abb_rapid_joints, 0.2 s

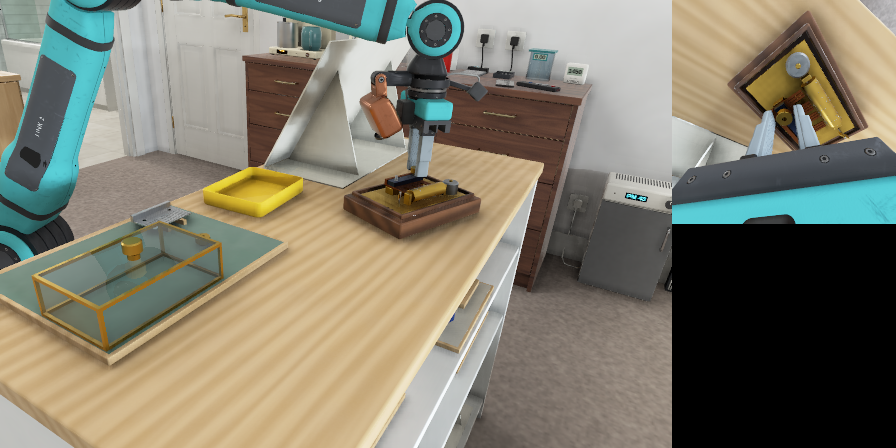R joints -18 21 80 0 79 158, 828 245 74, 0 0 -100, 64 -77 0, 27. Camera 1044 -549 334, -38 82 -42, 90 44 5
MoveAbsJ [-17.7,20.9,79.8,-0.1,79.0,157.7], vmax, fine, tool0;
g_MoveTo 26.7;

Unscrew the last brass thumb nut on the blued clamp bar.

MoveAbsJ [-17.7,20.8,79.9,-0.2,79.0,157.7], vmax, fine, tool0;
g_MoveTo 11.7;
